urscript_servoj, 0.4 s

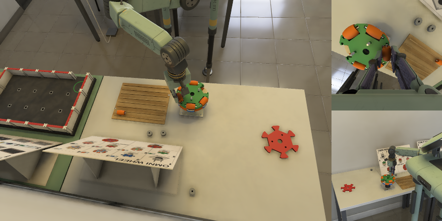R joints 50 109 -86 103 -71 90 24, 713 31 129, 0 0 -100, 50 -87 0, 22. Torso joints 615. Base. Camera 1153 135 838, -45 -18 -88, -17 98 -12
servoj([0.8735, 1.8952, -1.4972, 1.7978, -1.2426, 1.5679, 0.4103])
rq_move(208)
set_torso([0.615])
set_base([0.000, 0.000, 0.0000])

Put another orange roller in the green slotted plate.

servoj([0.8759, 1.8830, -1.5118, 1.8079, -1.2577, 1.5541, 0.4130])
rq_move(254)
